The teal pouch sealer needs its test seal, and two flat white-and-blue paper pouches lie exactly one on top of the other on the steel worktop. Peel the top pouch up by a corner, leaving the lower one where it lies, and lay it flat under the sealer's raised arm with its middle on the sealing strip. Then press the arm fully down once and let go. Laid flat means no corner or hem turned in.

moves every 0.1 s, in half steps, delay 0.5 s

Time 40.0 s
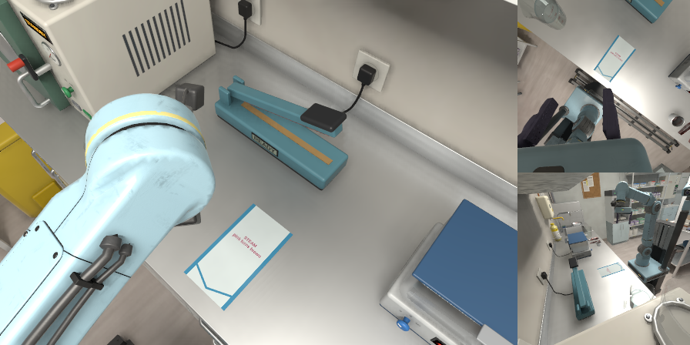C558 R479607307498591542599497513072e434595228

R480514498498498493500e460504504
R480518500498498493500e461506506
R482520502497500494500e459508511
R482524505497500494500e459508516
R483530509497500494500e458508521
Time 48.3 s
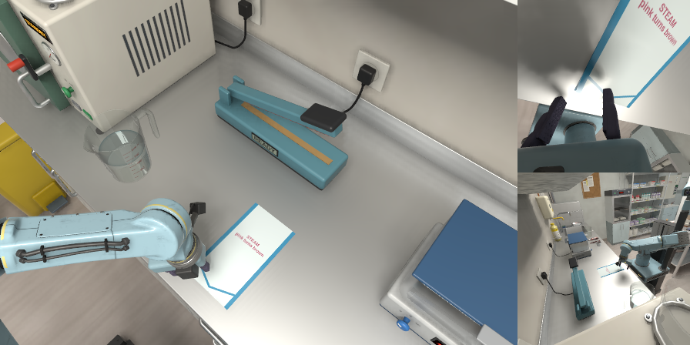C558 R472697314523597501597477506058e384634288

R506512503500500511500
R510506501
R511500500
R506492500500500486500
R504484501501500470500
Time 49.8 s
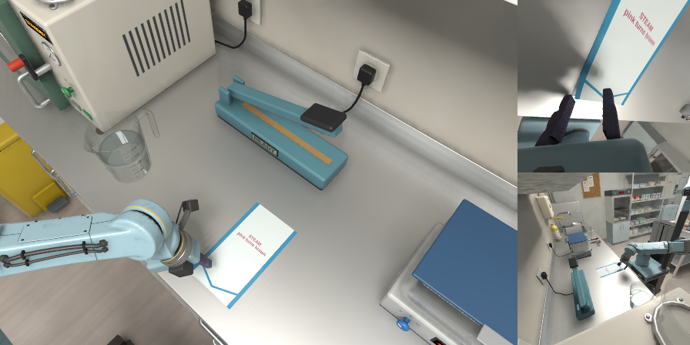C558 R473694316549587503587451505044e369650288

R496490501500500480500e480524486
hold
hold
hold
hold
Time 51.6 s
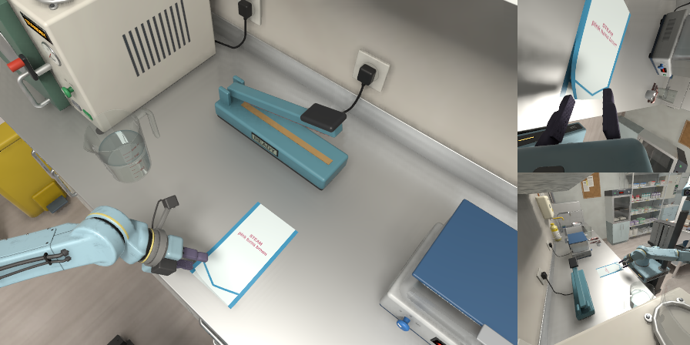C558 R474687316573568504568427504044e361659284

R480526492499500530500
R479532493498500531500
R481536493498500531500
R484538493499500533500
R489536495498500534500
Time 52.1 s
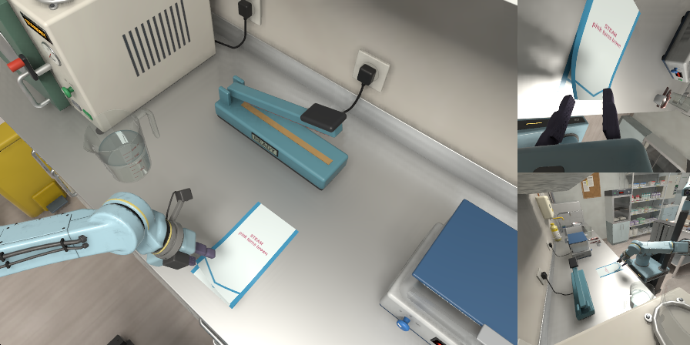C558 R475686316557582503582443505044e370644285

R491530497498500531500
R497518500499500518500
hold
hold
hold
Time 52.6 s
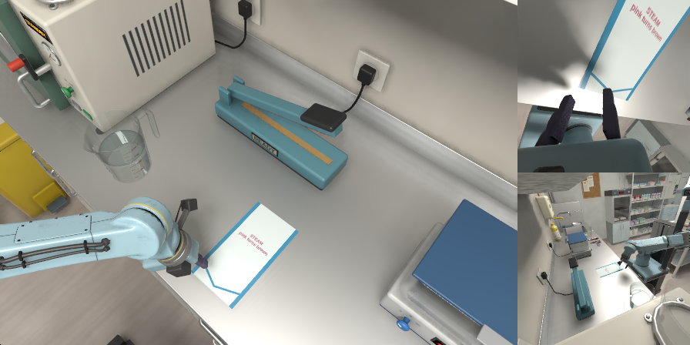C558 R471696315530595501595469506044e381633284

hold
hold
R509512503499498513500
R516522507498494526500
R520520505498496526500
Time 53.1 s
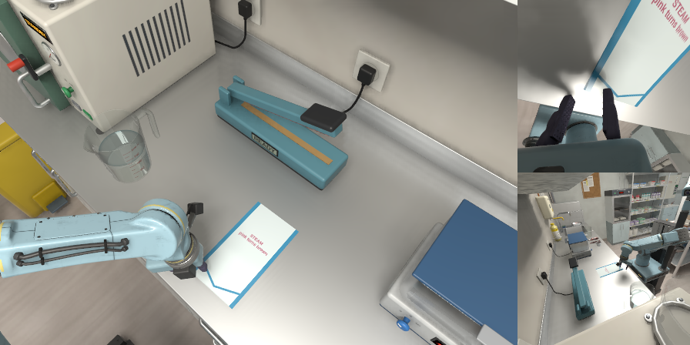C558 R470698315523597501597477506044e385630285

R514512503500498517500
R510506501500500508500
R510502501
R507500501
R507500501
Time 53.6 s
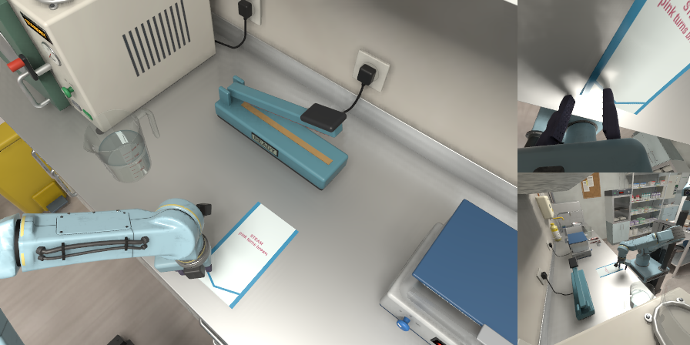C558 R473701315509600500599491509044e396626288

hold
hold
hold
R500494500501500484500
R501484501504500470500
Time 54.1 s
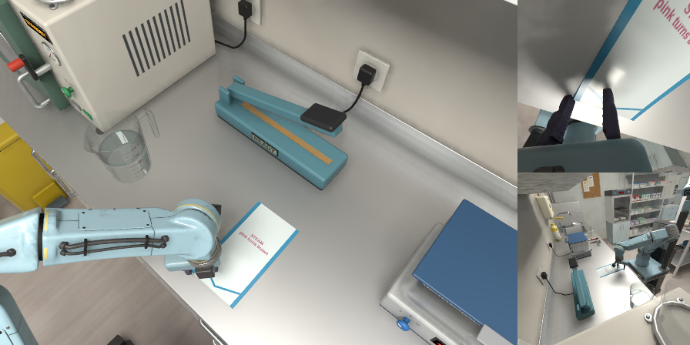C558 R475702316506600500599495509044e400625289

R499480501504500465500
R503480500502500463500
R501476501504500462500
R499474501502500463500
R501472501504500465500
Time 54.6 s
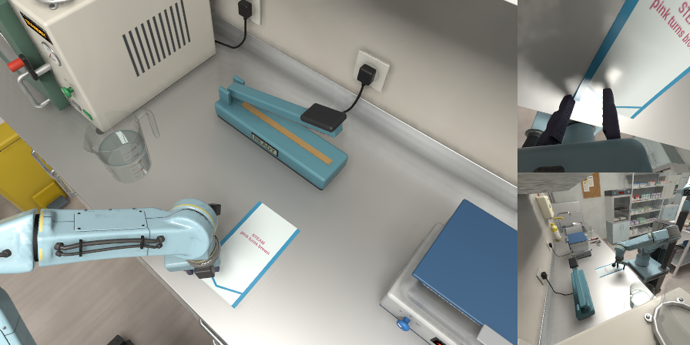C558 R476700316516599501598484509044e394628288

R503470503504500467500
R503468503502500469500
R504468504502500472500
R509466503501500476500
R511468503501500482500
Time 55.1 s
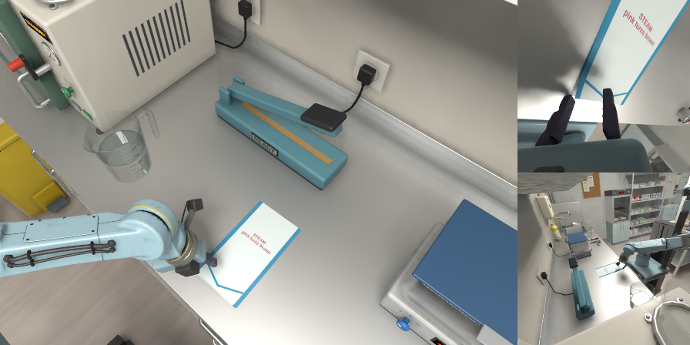C558 R476694316548587504587451508044e375641286

R506482503501500487500
R499500501500500492500
R493514499
R490520496
R490524496500500503500
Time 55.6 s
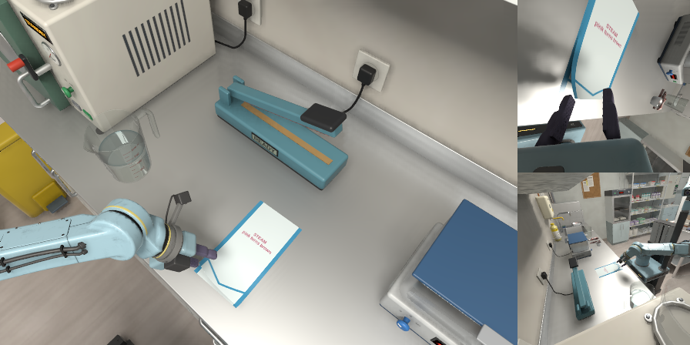C558 R478685317568573506573432507044e367651286

R491526497500500506500
R496526499499500510500
R499524499499500516500
R501522499499500524500
R501520499498500531500
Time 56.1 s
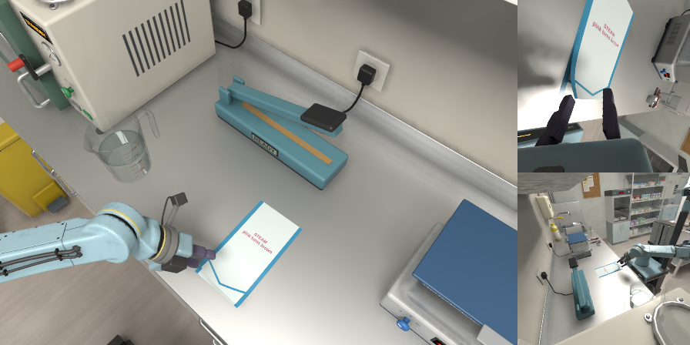C558 R476688317570571506571430507044e364655286

R500518497498500534500
R497518497496500535500
R497516497495500537500
R497518500496500538500
R497518500498500537500
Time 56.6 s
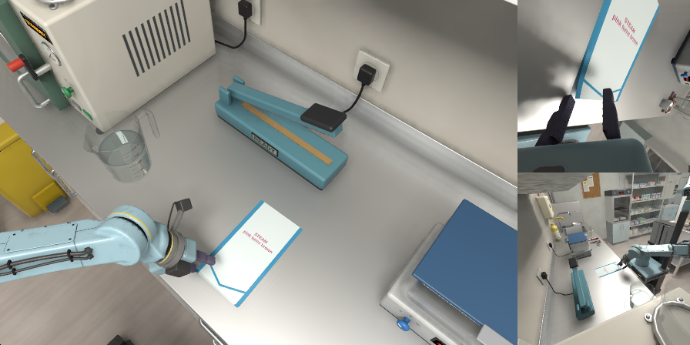C558 R476694316556583505582444507044e371646286

R497516503498500534500
R499508501499500521500
R499502501500500508500
hold
hold
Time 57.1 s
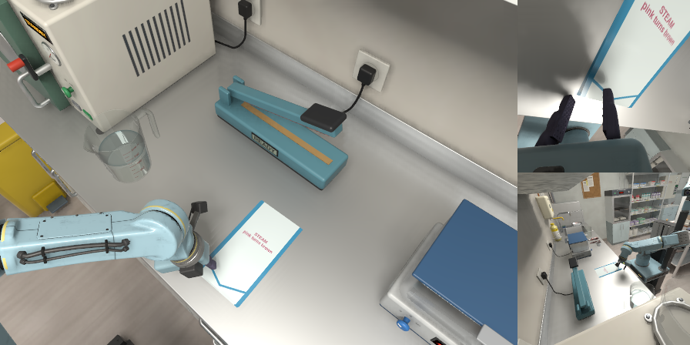C558 R475699316525597502596475509044e388631288

R508504500499496510500
R513508501497492517500
R516508501499494516500
R509506503499498510500e535486504
R510504501
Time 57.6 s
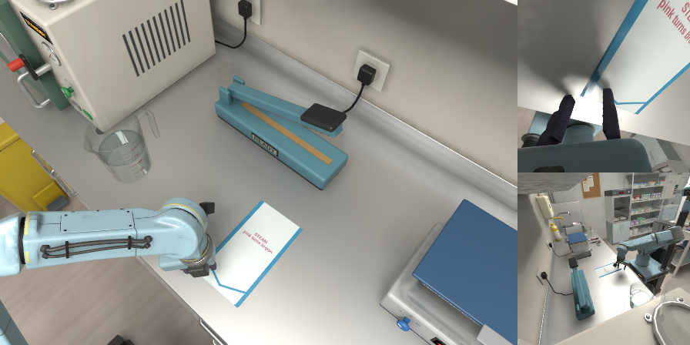C558 R474700316515599501598485509044e393628288

hold
R503500500
R501500501
hold
hold
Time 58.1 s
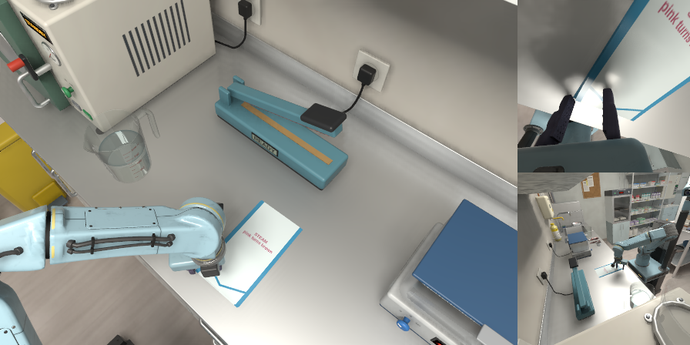C558 R478702316504600500599496512044e404623289

R500498500500500497500
R500496500501500496500
hold
R506500500
R506500500
R506500500
